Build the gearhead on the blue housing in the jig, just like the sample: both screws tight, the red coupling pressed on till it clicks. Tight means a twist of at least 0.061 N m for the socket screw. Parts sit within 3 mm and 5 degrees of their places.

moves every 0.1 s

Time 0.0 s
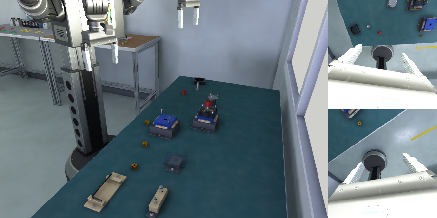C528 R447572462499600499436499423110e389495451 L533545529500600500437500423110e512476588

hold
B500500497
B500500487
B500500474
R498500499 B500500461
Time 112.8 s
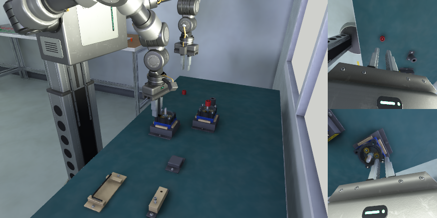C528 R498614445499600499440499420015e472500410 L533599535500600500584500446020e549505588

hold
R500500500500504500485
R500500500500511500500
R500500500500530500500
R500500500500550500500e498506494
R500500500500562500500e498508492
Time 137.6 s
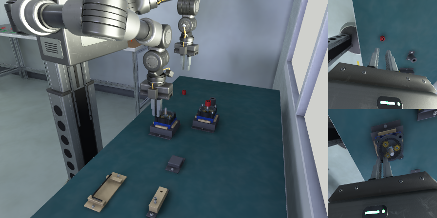C528 R498614444501600500591499459007e469521398 L533599535500600500584500446020e549505588

hold
hold
hold
hold
R500500500500500500514
R500500500500500500509
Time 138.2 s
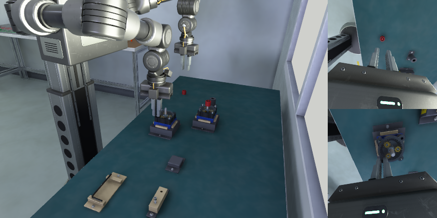C528 R498614444501600500595499470007e469521398 L533599535500600500584500446020e549505588

hold
hold
R500499500
R500495500e500491501
R500489500e500482503
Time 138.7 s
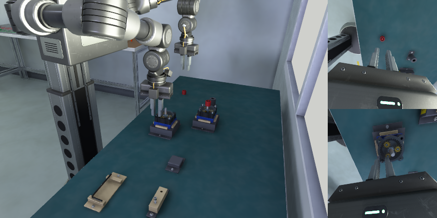C528 R499614444501600500595499470016e469520398 L533599535500600500584500446020e549505588

R500481500e499474503
R499475498500499500500e496474501
R500473494500497500500
R499477486500493500500
R500484473500487500500
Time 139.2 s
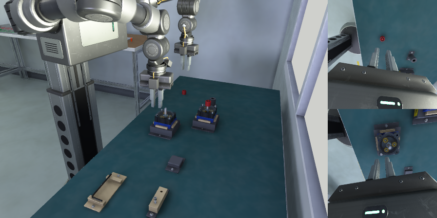C528 R499604443501600500596499472016e466509397 L533599535500600500584500446020e549505588

R500494460500481500500
R500502449500476500500
R500507444500473500500
R500509442500471500500
R501509441500470500500
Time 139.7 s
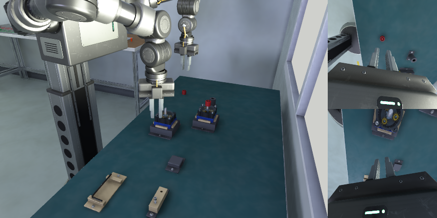C528 R499603419501600501599499513016e455508385 L533599535500600500584500446020e549505588

R501508441500470500500
R501508441499471500500
R500509441499471499500
R500510441500471499500
R500510441500471500500
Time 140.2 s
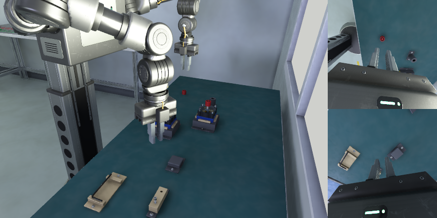C528 R499608391501600501581499558016e446510377 L533599535500600500584500446020e549505588

R500510442499471500500e492512492
R501510443499470499500e494517493
R501510443500471499500e498520495
R501508446500473500500e503518499
R501506454499477500500e506515502
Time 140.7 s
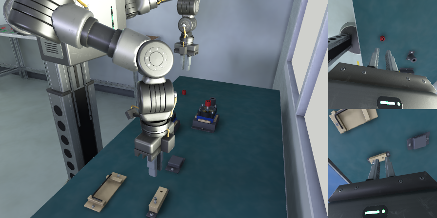C528 R499612363500600502546498589016e444517375 L533598535500600500584500446020e549505588

R501506468499483500500e506513502
R501503480499489500500e505510502
hold
R500501498
hold
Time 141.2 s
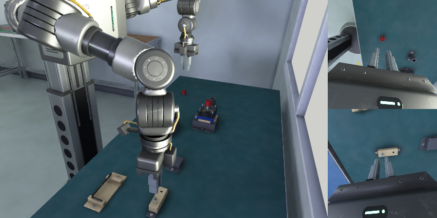C528 R499614354500600501530499595016e446521376 L533599535500600500584500446020e549505588

hold
R500503500500500500506
R500507500
R499513500
R499517500
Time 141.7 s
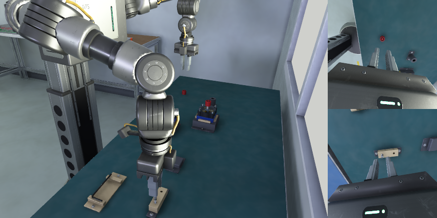C528 R499617354500600501530499595022e447523376 L533599535500600500584500446020e549505588

R499518500
R500517500
R500511500
R499507500
R500502500
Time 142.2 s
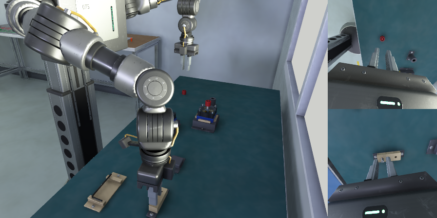C528 R499623354500600501530499595022e447527376 L533599535500600500584500446020e549505588

hold
R500500500
hold
hold
R500500500500500499478
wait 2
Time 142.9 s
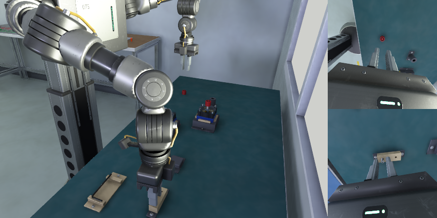C528 R499624354501600501530499595015e447528376 L533599535500600500584500446020e549505588

hold
hold
hold
R500497500
R500493500
R499486500
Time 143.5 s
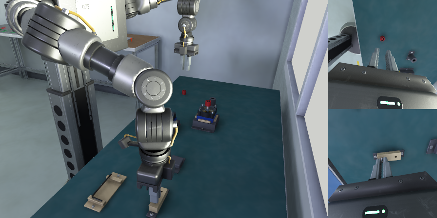C528 R499623354501600501530499595007e447527376 L533599535500600500584500446020e549505588

R499478501
R500472505500497501500
R503471513500490500500
R504476525500480500500
R506482539500470500500
